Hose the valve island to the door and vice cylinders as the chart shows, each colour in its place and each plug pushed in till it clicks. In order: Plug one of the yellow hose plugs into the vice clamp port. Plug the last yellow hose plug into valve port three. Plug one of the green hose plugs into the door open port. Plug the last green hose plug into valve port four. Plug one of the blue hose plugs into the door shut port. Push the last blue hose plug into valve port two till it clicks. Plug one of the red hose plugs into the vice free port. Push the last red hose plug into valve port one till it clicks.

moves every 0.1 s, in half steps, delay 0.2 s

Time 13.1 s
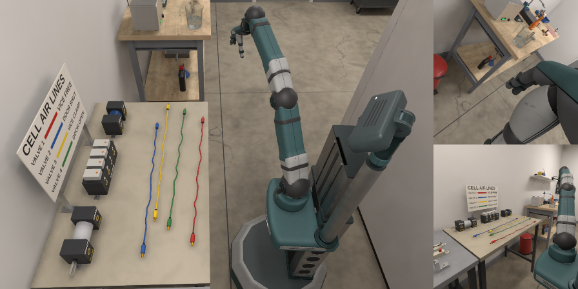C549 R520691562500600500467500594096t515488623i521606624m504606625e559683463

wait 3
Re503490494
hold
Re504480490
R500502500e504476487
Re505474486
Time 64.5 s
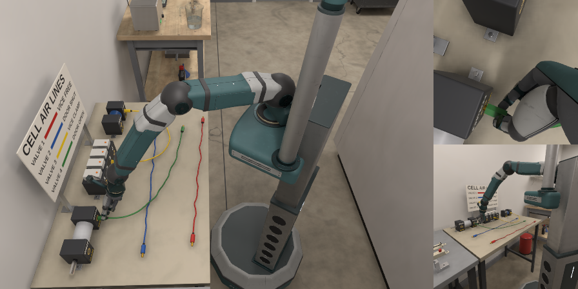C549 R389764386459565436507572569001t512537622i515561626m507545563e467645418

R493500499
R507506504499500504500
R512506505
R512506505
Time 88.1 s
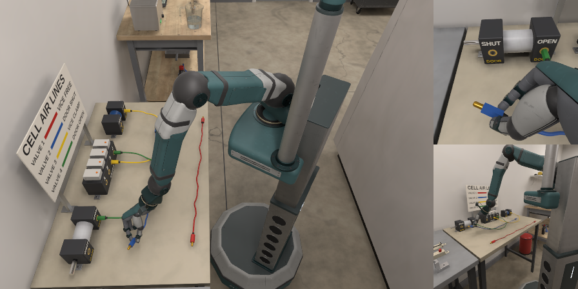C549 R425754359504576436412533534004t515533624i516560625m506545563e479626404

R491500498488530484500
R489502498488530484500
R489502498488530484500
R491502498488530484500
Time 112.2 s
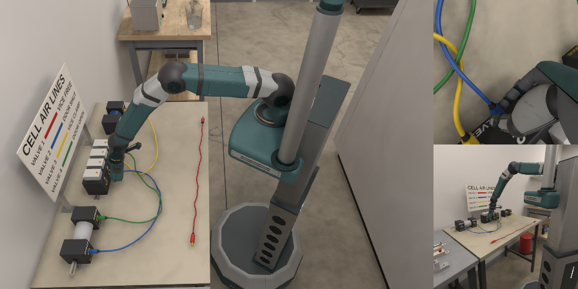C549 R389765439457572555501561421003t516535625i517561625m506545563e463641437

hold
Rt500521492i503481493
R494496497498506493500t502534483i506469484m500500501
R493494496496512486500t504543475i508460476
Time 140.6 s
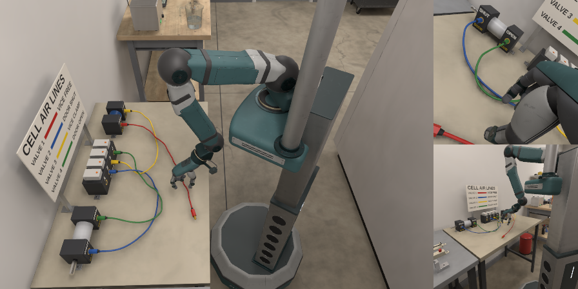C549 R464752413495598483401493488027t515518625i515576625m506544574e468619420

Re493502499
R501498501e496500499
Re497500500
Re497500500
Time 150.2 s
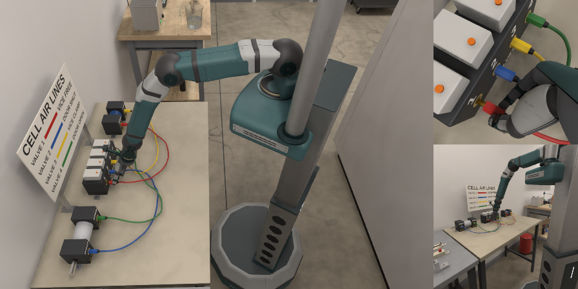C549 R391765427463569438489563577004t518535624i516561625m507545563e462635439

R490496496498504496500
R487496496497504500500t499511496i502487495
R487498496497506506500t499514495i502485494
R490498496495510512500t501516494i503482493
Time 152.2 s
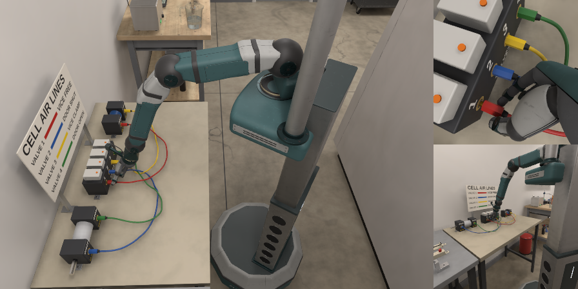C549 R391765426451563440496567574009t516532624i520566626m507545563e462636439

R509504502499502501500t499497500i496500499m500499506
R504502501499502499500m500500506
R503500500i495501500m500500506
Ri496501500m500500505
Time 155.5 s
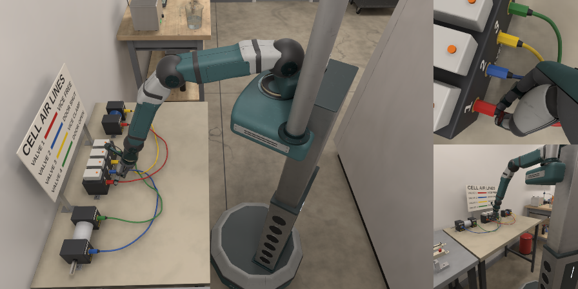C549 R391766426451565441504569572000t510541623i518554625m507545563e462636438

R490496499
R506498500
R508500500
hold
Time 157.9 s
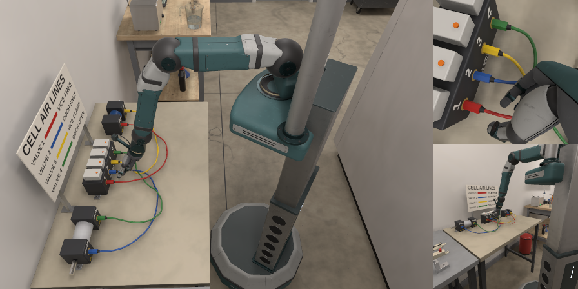C549 R401754430449564442504569572015t515525624i515568625m506543574e462620440

R587434503
R585438501
R568454499
R545470498
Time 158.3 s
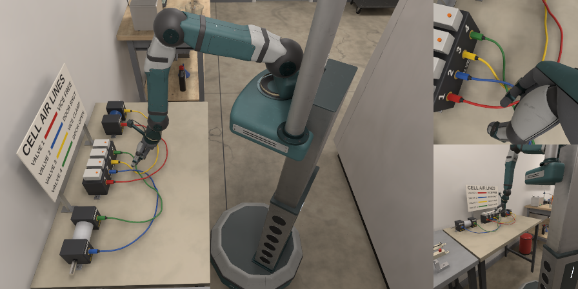C549 R418738432449564443504569572016t515525624i515568625m506543574e466600441

R521486497
R507496498
hold
hold
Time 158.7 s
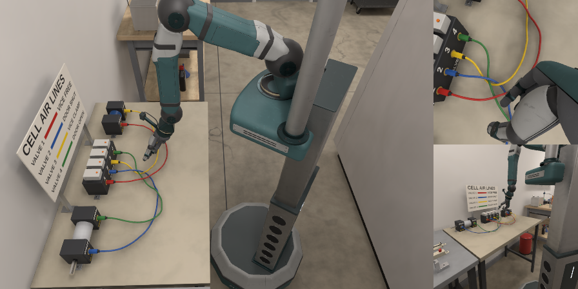C549 R429731433449564442504569572016t515525624i515568625m506543574e469592441

hold
hold
hold
hold
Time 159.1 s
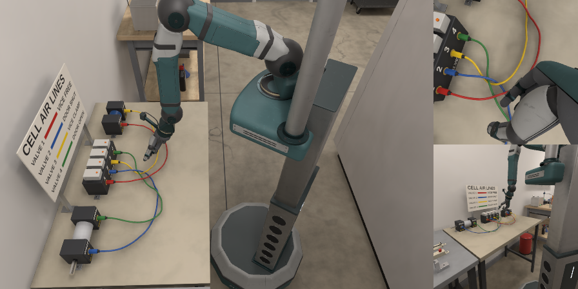C549 R429731432449564442504569572016t515525624i515568625m506543574e469592441

hold
hold
hold
hold
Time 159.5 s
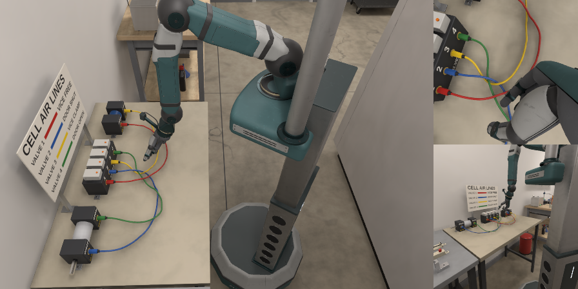C549 R429731432449564442504569572016t515525624i515568625m506543574e469592441

done
